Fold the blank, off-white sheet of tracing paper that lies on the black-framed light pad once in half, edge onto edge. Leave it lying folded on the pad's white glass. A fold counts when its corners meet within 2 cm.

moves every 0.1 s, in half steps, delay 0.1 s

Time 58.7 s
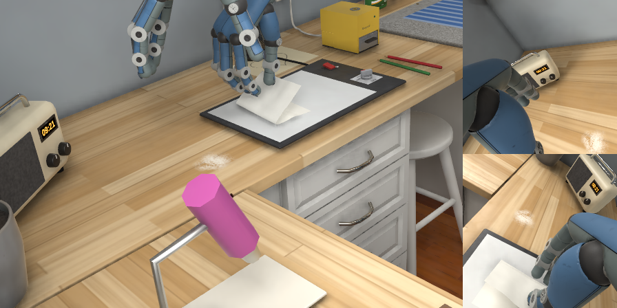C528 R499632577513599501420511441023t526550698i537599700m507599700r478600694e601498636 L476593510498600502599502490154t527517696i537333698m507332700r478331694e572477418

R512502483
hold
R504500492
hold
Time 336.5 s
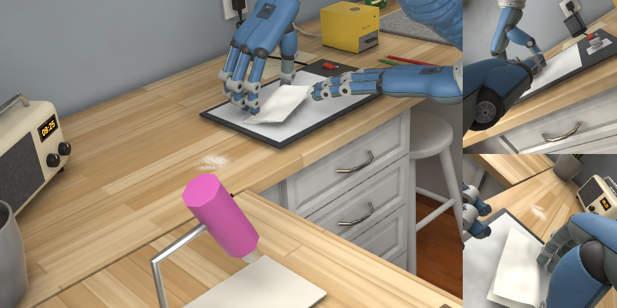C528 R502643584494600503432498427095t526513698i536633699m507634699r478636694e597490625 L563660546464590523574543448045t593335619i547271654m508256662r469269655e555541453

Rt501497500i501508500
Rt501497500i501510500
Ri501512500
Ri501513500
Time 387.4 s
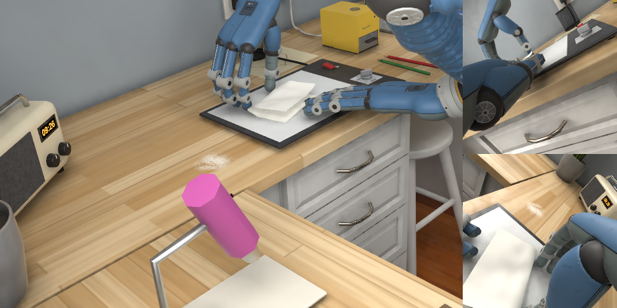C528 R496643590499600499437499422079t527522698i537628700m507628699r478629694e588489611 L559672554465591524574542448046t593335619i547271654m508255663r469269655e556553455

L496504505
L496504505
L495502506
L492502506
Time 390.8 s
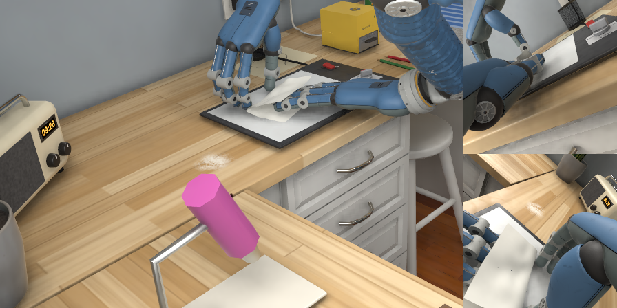C528 R496643590499600499437499422079t527522698i537628700m507628699r478629694e588489611 L543672565465591523574542447046t593335619i547271654m508255663r469269655e557550456

hold
hold
L502504499
L502508499
L503514498
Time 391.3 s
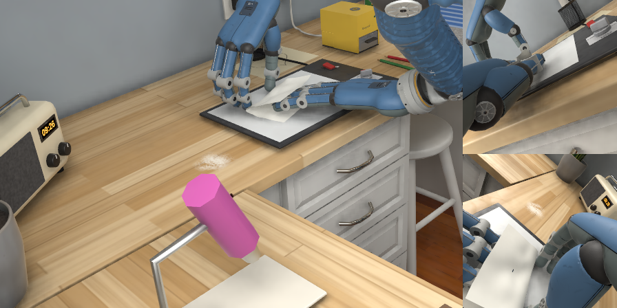C528 R496643590499600499437499422079t527522698i537628700m507628699r478629694e588489611 L543673565465591524574543448046t593335619i547271654m508255663r469269655e557550456

L504518499
L504520499i500501500
L503518498m500502502
L503514498i500502502m500503502
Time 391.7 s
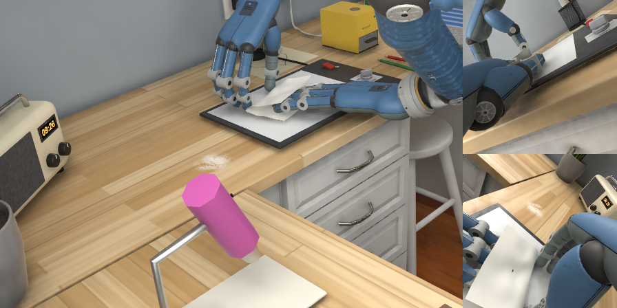C528 R496643590499600499437499422079t527522698i537628700m507628699r478629694e588489611 L543674565463590525573544448048t593335619i547269652m507253660r469268654e557553457

Lm500504503
Li500503504m500504504
Lm501504505r500502502
L505510496i500504505m501504505
L505512496m501505505
Li500504505m501505505
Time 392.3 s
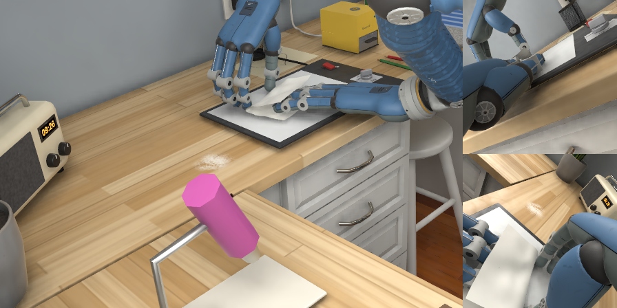C528 R496643590499600499437499422079t527522698i537628700m507628699r478629694e588489611 L542674566463589525573545448047t593335619i547270652m508254660r469268654e557553457

Lm501505506r501501502
Li500505505
Lr501502502
Li500505505m500505506
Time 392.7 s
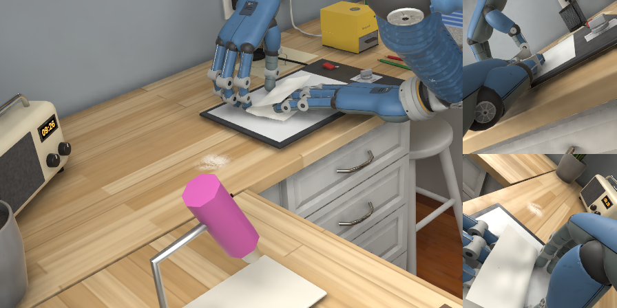C528 R496643590499600499437499422079t527522698i537628700m507628699r478629694e588489611 L542674566462589526573546449047t593335619i547270653m508254661r470269655e557554457

Lm500505506
Li500504505m500505506
Lm500505506r500501501
Li500504505
Lm500505506
R504500499 Lr500500501
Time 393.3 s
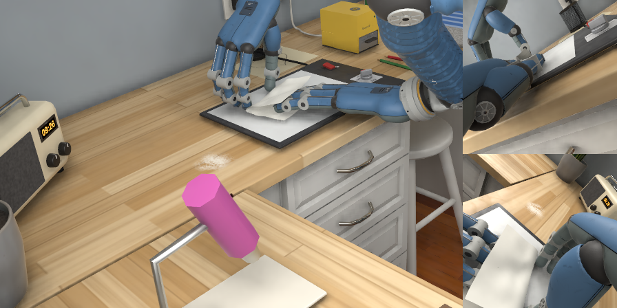C528 R496643590499600499437499422079t527522698i537628700m507628699r478629694e588489611 L542674566462589526573546449046t593335619i547271654m508255662r470270656e557554457

hold
R509500498 Lr499500501
R509500498
R510500497 Li501504505m500506506r499500500
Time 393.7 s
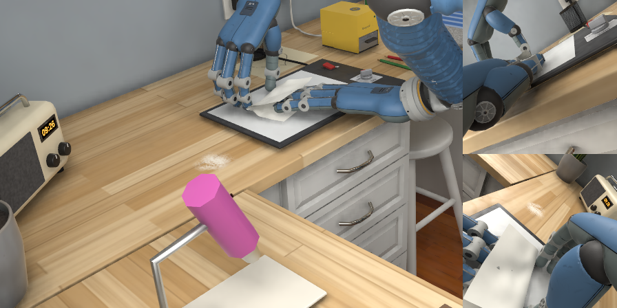C528 R496643590499600499437499422079t526522698i537628700m507628699r478629694e588489611 L542674566462589526573546449046t593335619i547271654m508255662r469269656e557554457

R509500496
R510500497
R510500497t501499500
R510500497 Lm500505506r500500499
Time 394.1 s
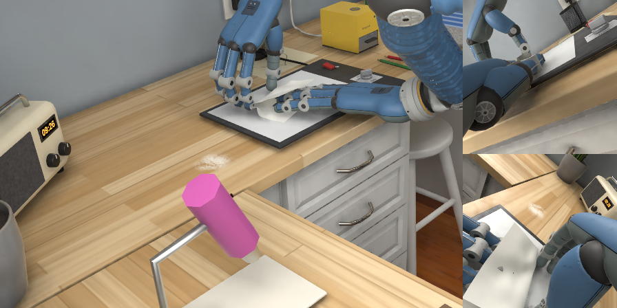C528 R497642589499600499438499422079t525522698i537628700m507628699r478629694e589488611 L542674566462589526572546449046t593335619i547271655m508255662r469269656e557554457

R510500497 Li501504504
R509500498t502499499
R509498498
Rt503499500
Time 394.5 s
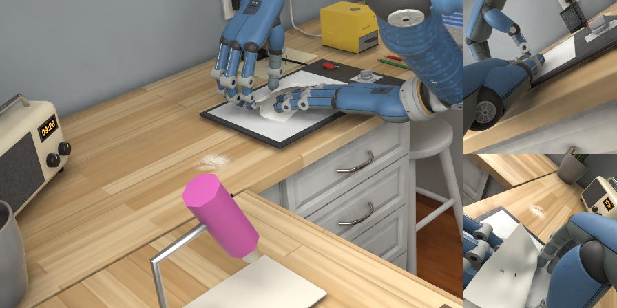C528 R498642589499600499437499422080t526522697i537628700m507628699r478629694e589487611 L542674566462589526572546449046t593335619i547271655m508255663r469269655e557554457

hold
R504500499
hold
Ri501501500 Li501503504
hold
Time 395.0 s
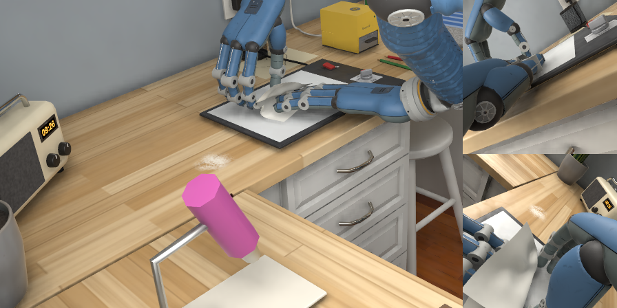C528 R499642588499600499437499422081t528521698i537628700m507628699r478629694e590487611 L542674566462589526572546449046t593335619i547271655m508255663r469269655e557554457

Rt499500500
Li501503503
Li501502502
Rt499501500
Ri499499500 Li500503503
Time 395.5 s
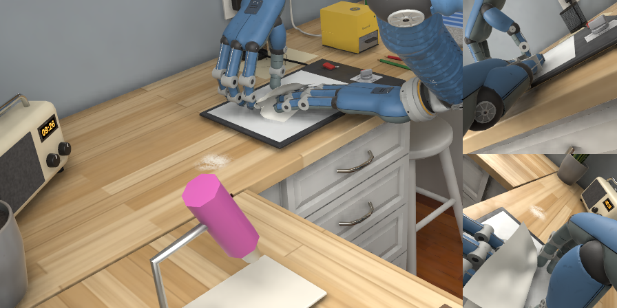C528 R499642588499600499437499422081t527521698i538628700m507628699r478629694e589487611 L543674566462589526572546449046t593335619i547271654m508255662r469269655e557554457

hold
R503498500
hold
R501496502
R501496502
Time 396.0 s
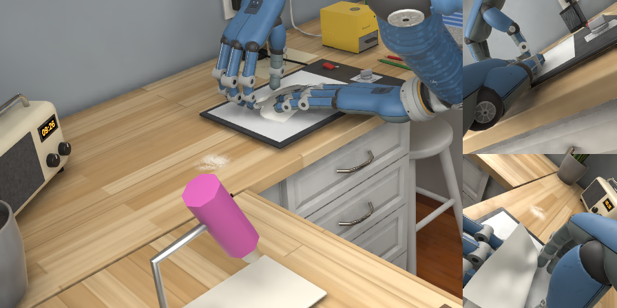C528 R499642588499600499437499422080t526522698i537628700m507628699r478629694e590487611 L543674566462589526572546449046t593335619i547271654m508255662r469269655e557554457

R502494503
R502492503 Li501503503
R504492502
R503492500
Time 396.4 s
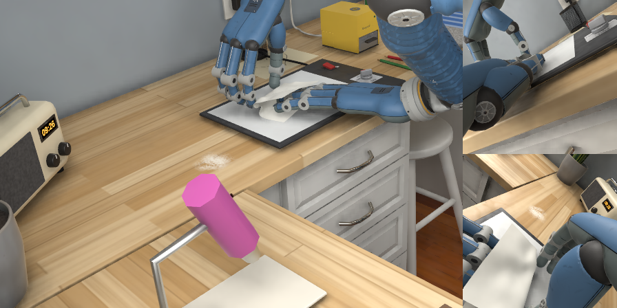C528 R499641588499600499437499422080t526522698i537628700m507628699r478629694e590486611 L543674566462589526572546449046t593335619i547271654m508255662r469269655e557554457

R503494500
R501494502
hold
Lm500506506
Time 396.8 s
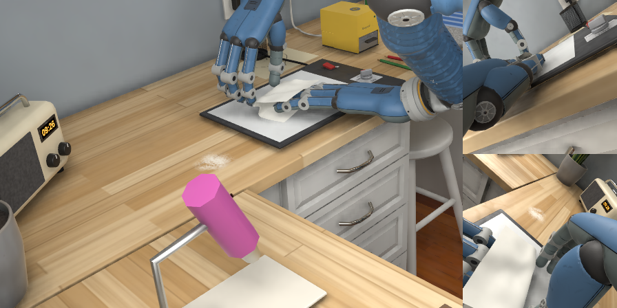C528 R499639588499600499437499422080t526522698i537628700m507628699r478629694e590485610 L543674566462589526572546449046t593335619i547271654m508255662r469269655e557554457

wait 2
Li500503504
hold
R501500502
R500500503 Lm500506507
